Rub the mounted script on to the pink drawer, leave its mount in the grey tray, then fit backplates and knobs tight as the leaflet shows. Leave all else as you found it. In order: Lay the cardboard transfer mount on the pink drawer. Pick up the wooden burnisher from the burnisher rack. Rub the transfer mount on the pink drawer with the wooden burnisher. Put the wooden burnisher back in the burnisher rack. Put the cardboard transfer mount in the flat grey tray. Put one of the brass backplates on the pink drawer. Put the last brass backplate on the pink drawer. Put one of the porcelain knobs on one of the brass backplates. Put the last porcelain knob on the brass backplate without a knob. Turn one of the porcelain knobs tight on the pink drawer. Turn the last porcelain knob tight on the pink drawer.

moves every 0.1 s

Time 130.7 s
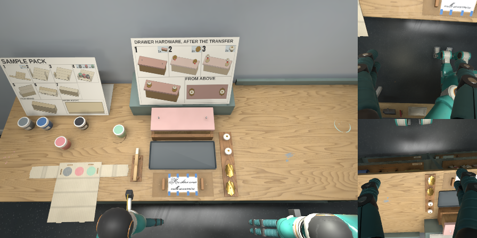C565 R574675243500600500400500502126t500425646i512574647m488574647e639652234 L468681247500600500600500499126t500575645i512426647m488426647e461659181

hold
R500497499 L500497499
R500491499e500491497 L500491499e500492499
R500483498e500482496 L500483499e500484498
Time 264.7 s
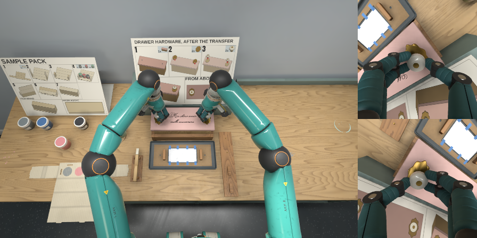C565 R532700349494600497419493441021t500481644i512520646m488518645e577662291 L479699349503600495427505568022t500520645i512482646m488481646e444649285

R504500497500560500500e519496499 L501500502501559500500
R504500496499559500500e515493497 L502500502501559500500i500515494m500517494
R503500495499560500500 L502501502500560500500
R502500494499558500500 L502501501500558500500
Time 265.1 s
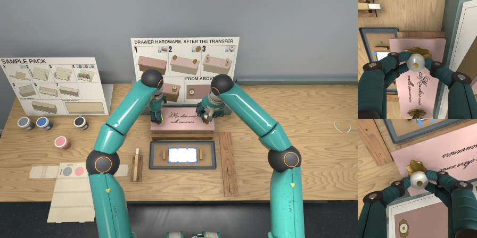C565 R533700348494600503404493525021t500482644i512521646m488519645e583660290 L479700349498600495506505600021t500519645i512481646m488480646e446652286

R501501494499559500500 L502501501501559500500
R500501494499559500500e503495498 L502501501501559500500
R499501494499559500500t500522490i500475489m500480492e499491497 L502501501500559500500
R498501495499559500500 L502501501500559500500
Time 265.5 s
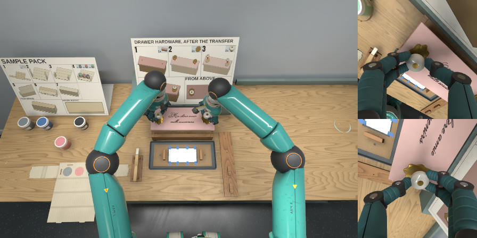C565 R533700347498600508469492595021t500483644i512522646m488520645e584657289 L480700349495600498587505550021t500519645i512481646m488480646e445653287

R497500495499559500500 L502501500501559500500t500482493e493500498
R497501496499559500500 L502501500501559499500
R497501497499558500500 L501500500500559499500
R497501498499558500500e485496499 L501501500500558500500
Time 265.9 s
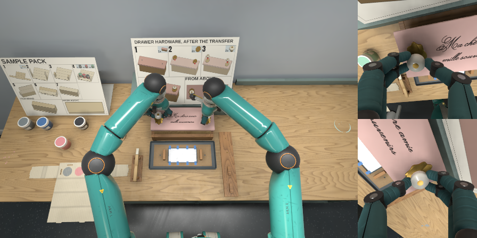C565 R533700347504600506553493585021t500483644i512522646m488520645e580656289 L481700349496600502594505465021t500519645i512482645m488480646e442654286

R497501498499559500500 L501501499501559500500
R497501499499559500500 L501501499501559499500
R497501499499558500500 L500501500500558499500
R498501500500558500500e484500499 L500501500500559500500t500483493i500514495m500517494e494503499
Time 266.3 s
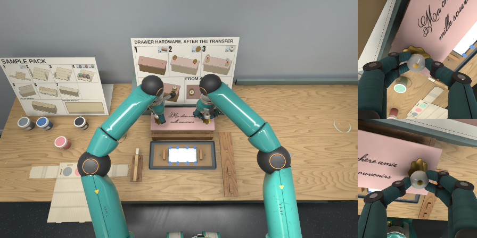C565 R532700347507600500599493513021t500483644i512522646m488519645e573656289 L480700348500600504533504406021t500520645i512482645m488480646e438656286

R498501501500559500500t500517493i500480492m500485495 L500501500501559500500t500487495i500510497m500512496
R499501501499559500500t500506498i500493498m500495499 L500501500500559500500t500495498i500503499m500504499
R500501501499555500500t500499500i500501500m500501500 L500501500500555500500t500501500i500499500m500499500
R500502500500534500500t500499499i500503500m500503500 L500501500500535500500t500501500i500498500m500497500
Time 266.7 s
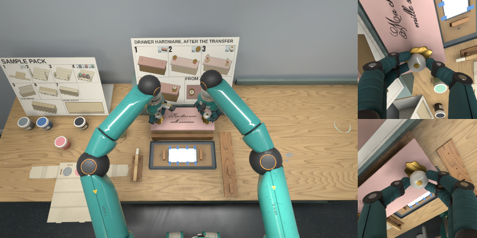C565 R531700347504600495577493437024t500480645i512522646m488520646e567657288 L480700348503600504454505411025t500522645i512481646m488480646e436658286

R500502499500512500500t500498499i500504500m500504500 Lt500502500i500496500m500496500
R500501500t500498500i500504500m500504500 L501501500500502500500t500503500i500495500m500495500
Rt500498500i500502500m500502500 Lt500505500i500495500m500495500
Ri500499500 Lt500505500i500496501m500497501
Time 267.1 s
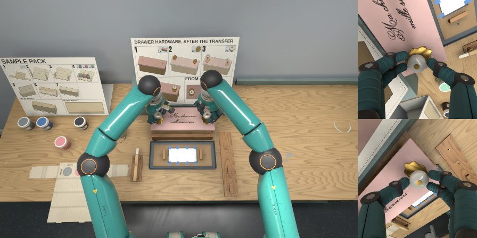C565 R531701347504600495575493434030t500478644i512526646m488524646e567657288 L480700348503600503450505414034t500526645i512476646m488474646e436658286

Rt500497500i500499500m500501500 Lt500503500m500499500
Rt500496501m500502501 Lt500501500i500498501
Ri500501501
Rt500497501m500502501 L499500499
hold
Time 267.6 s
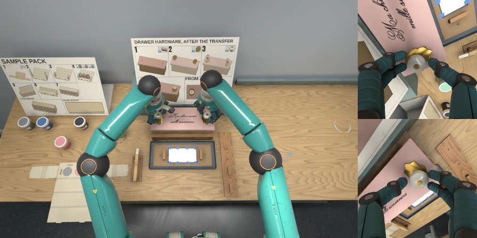C565 R531701347504600495575493434034t500474645i512526646m488525646e567657288 L480700348503600503450505414037t500528645i512474647m488474646e436658286

hold
hold
R500500499500476500500e504496498 L500500500500475500500
R500500499501451501500 L500500500499451500500
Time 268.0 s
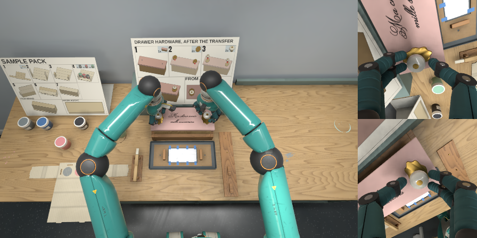C565 R531701347505600496589494454036t500473645i512526647m488526647e568657288 L480700347502600504473505404037t500528645i512474647m488474646e436658286

R501500500501442501500 L500499501499442500500e505493499
R502501500500441501500 L501500501499441500500
R502500499500441501500 L501500501499441500500
R501499499500441502500e514499501 L500501501499441500500
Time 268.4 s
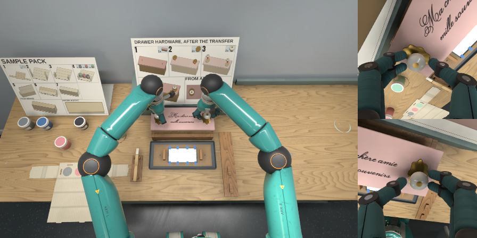C565 R532701347504600501592495540036t500473645i512526647m488526647e574656289 L480700348499600503557503418037t500528645i512474647m488474646e438656286

R501499499499441502500 L500500500499440500500
R501500499499441501500 L500500500500440500500e505493499
R501501500499441501500 L500500501500441499500
R501500500499440500500e503502501 L500500501500441499500
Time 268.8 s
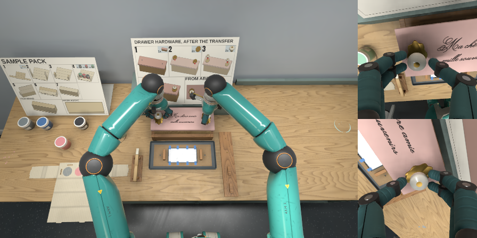C565 R532700347501600502538497593036t500473645i512526647m488526647e578657289 L480700348498600501598502482037t500528645i512474647m488474646e440654286

R501500500498440500500 L500500500500441499500
R501500500498440500500 L500499500500441499500
R501501499499441500500 L500500500500441499500
R501500500500441500500e500501500 L501500501500440499500e502492497
